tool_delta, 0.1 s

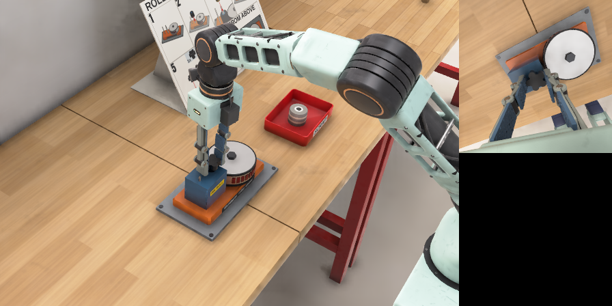R 21 908 968, 0 100 0, 70 1 71, 36. Base. Camera 1890, 4 67 74, 100 -7 0

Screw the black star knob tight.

R499500497499500500518
